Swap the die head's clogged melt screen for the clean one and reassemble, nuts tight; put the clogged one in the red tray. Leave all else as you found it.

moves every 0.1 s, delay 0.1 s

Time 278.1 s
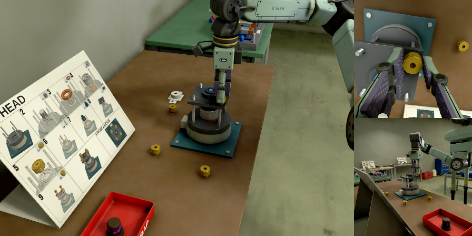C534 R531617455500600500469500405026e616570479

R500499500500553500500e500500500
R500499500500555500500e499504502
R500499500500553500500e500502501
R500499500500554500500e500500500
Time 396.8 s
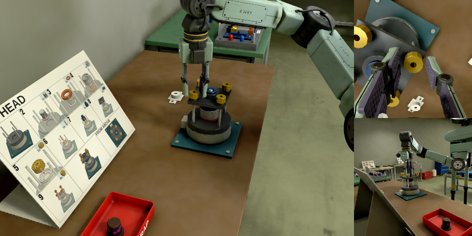C534 R512617461500600500403500476037e597580482

R501500500500445500500e501499500
R500501500500445500500e501498499
R500500500500446500500e500501500
R500499500500446500500e500499500
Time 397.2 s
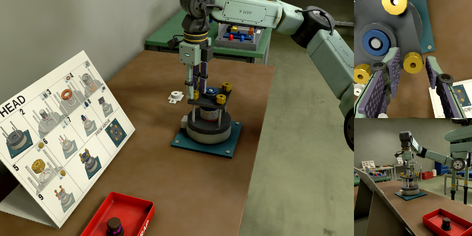C534 R512617461500600500452500412037e597580482

R500500500500445500500
R500500500500445500500e501497499
R500500500500444500500
R500499501500445500500e502499500
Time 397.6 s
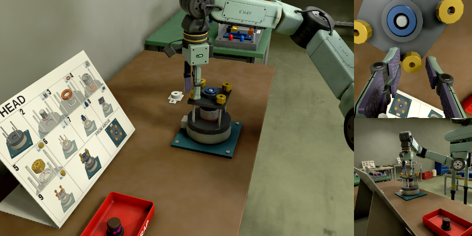C534 R512617461500600500532500405037e596580482

R500500500500446500500e501499500
R500500500500446500500e500500500
R500500500500446500500e501499500
R500500500500444500500
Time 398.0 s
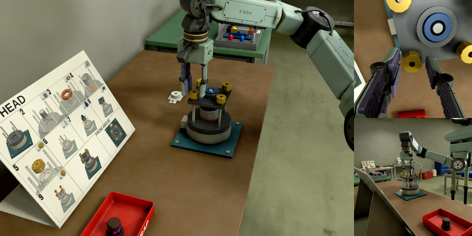C534 R512616461500600500595500469037e597580482

R500500500500445500500e501497499
R499501500500446500500
R500499500500445500500e501497499
R500500500500444500500e501499500
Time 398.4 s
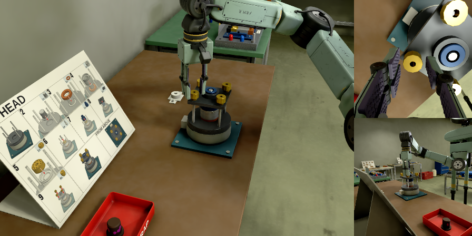C534 R512617461500600500592500539037e596580482

R500500500500445500500e500500500
R500500500500446500500e501499500
R500500500500446500500
R500500500500449500482
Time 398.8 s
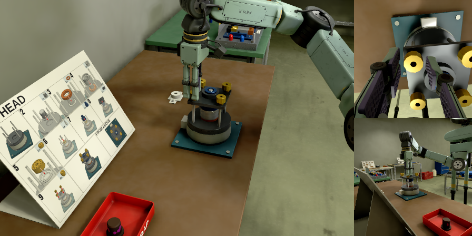C534 R512616461500600500533500594037e597580482

R500501500500470500500
R500500501500494500500
R500500500500523500500e504489497
R500499500500544500500
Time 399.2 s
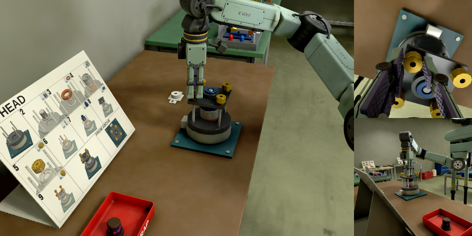C534 R512617461500600500503500600027e595583483

R500499500500553500500
R500499500500555500500
R500499500500554500490
R500499500500554500500
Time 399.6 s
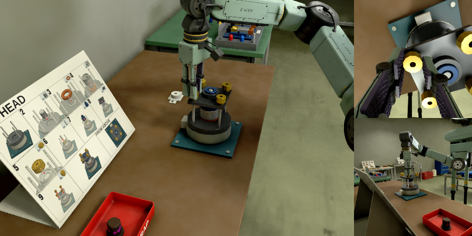C534 R512617461500600500580500560026e599574480

R500499500500554500500e503488495
R500499500500555500500e501493497
R500499500500555500500e500499500
R500499500500554500500e500499500
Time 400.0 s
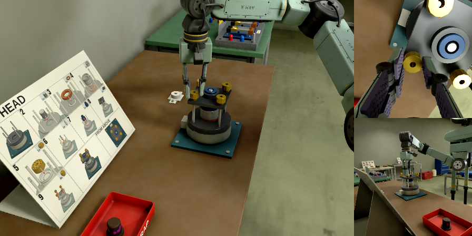C534 R512617461500600500600500494026e600571479

R500499500500555500500e499501500
R500499500500555500500e501500500
R500499500500555500500e499501500
R500499500500554500500e500499500
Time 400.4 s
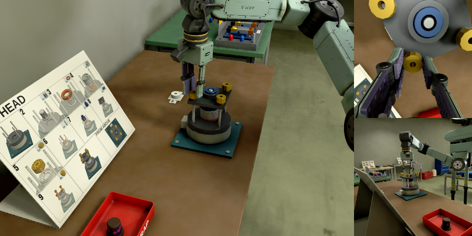C534 R512617461500600500563500423026e599571479

R500499500500554500500e500500500
R501499500499555500500e500498499
R500499500499555500500e500501500
R500499500500555500500e500500500
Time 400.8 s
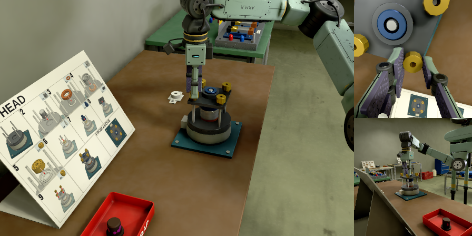C534 R512617461500600500476500403026e599571479

R500499500500554500500e499501501
R500499500500553500500e500499500
R501499500500554500500e500500500
R501499500500556500500e500499499
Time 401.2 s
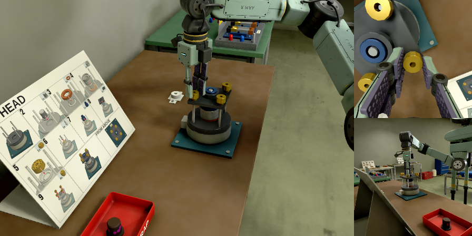C534 R512617461500600500419500441026e599571479

R501499500499556500500e500500500
R501499500499555500500e500499500
R501499499500557500500e499500500
R501499499500557499500e499498499
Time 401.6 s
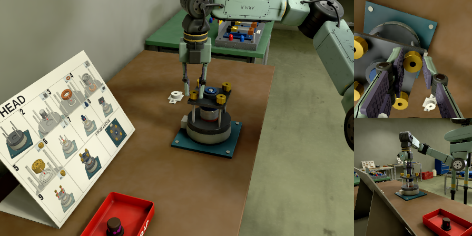C534 R512617462499600500402500519027e600571479

R501499499500555499500
R501499500500552500500
R501499499500533500500
hold
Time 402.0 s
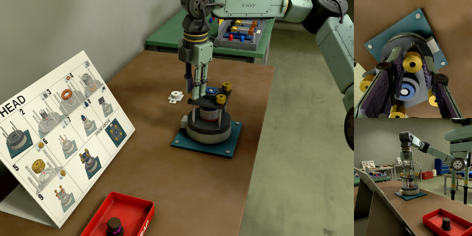C534 R512617462500600500442499581027e600567477

hold
hold
R501499499499501500514
R501499499499501500511
hold
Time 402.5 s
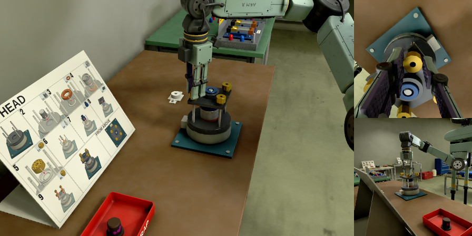C534 R512617462499600500445500584026e601566477

R500500500
hold
hold
R500495500
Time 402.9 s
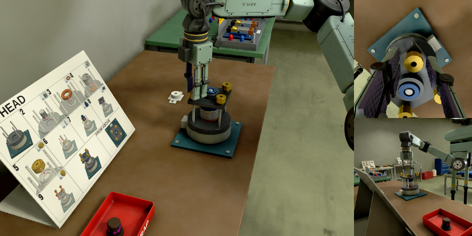C534 R512617461500600500446500584037e601566477

R500486500
R500482500500495500503e497498498
R501487500501487500503
R503492499500482500503
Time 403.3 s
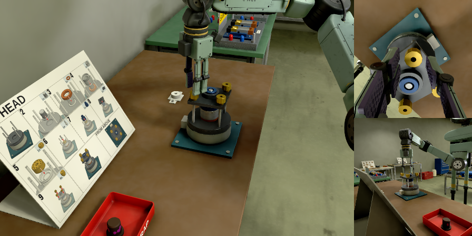C534 R512612461500600499444500583038e600565476

R506493498500481499496
R508494497500480500500
R510495497500480500500
R513496496500481500500
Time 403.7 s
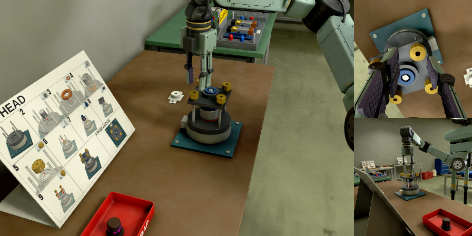C534 R515608460500600500420500560036e602567477

R515497495500481500500
R515498495500481500500
R515500495500481500500
R516501495500481499500
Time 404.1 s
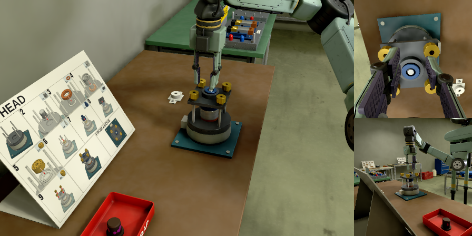C534 R521607458499600500406499535036e607570479

R516502495500481499500e508512506
R514503495500481500500
R512505496500481500500
R511506497500480499500
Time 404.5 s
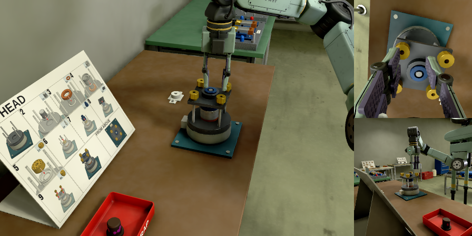C534 R528608456499600500400499506036e611575481

R508506498500481499500
R505507498500482500500e506501500
R503509499499482500500e507497499
R502512499499487500500e503503501
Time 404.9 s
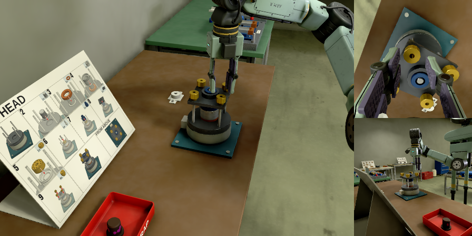C534 R531611455500600500402500481036e612577482

R500516500
R499514500500499500500
R500507499
hold
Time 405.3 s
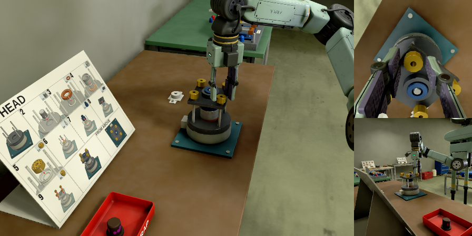C534 R531617455500600499405500469036e614579483

hold
hold
R500500500500502500482
R500500500500506500500
R500500500500524500500
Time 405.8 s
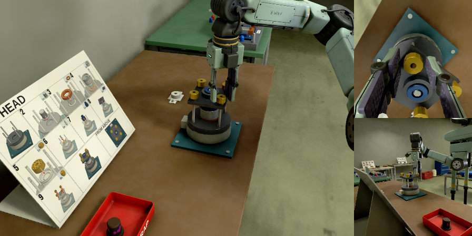C534 R531617454500600500404500472034e614579482

R500500500500542500500
R501500501500551499500
R501499501500552499500e504486494
R501499500500553499500e502494497
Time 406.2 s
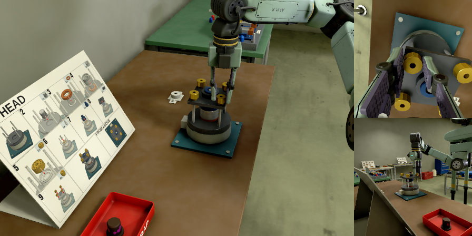C534 R531617455499600500403500523027e616571479

R501499499500550500500e500502501
R501499499500532500500e499505502
R501500499499512500500
hold
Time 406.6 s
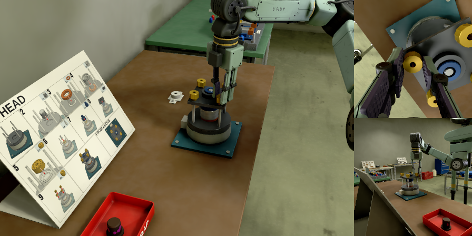C534 R531617455500600500436499577026e617572479

hold
R501500499500500499515
R501500499500500499511
hold
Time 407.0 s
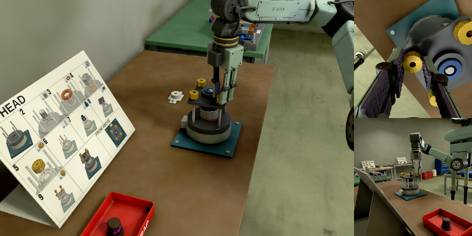C534 R531617455500600500438500578027e617571479

hold
R500498500
R500492500
R500485500500499500500
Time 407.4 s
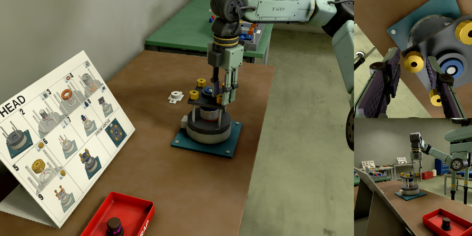C534 R531617454500600500438500578037e616571479

R503476500500495500500
R508469500500491500540
R513467502500488500540e504501501
R517469502500486500540e504508504
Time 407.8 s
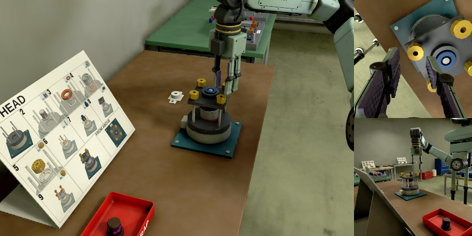C534 R533607454500600500432500574038e617568478

R515478502500484500540e505507503
R512488502500485500540e507500499
R506496501500491499540e505496498
R502499500500497499540
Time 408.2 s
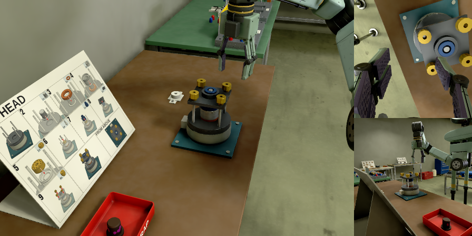C534 R539597455499600500418499557068e620570478

R500500500500500500540
R500501500500500500534
hold
hold
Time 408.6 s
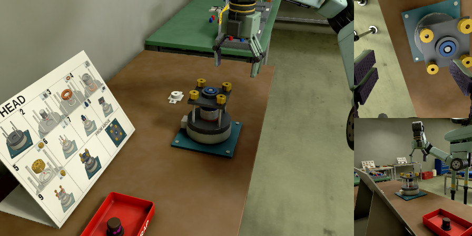C534 R539597455500600500417500555103e620569478

hold
hold
hold
hold
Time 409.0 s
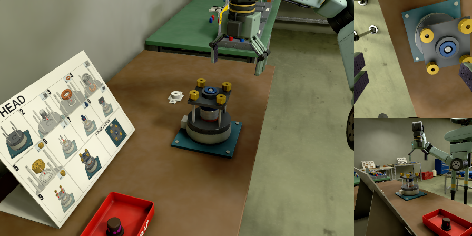C534 R539597455500600500416500555120e620569478

hold
hold
hold
hold
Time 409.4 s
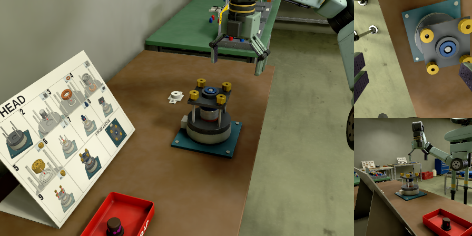C534 R539597455500600500416500555120e620569478

hold
hold
hold
hold
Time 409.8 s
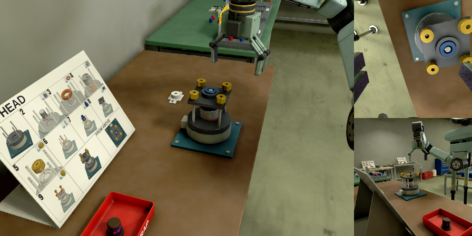C534 R539597455500600500416500555120e620569478

done
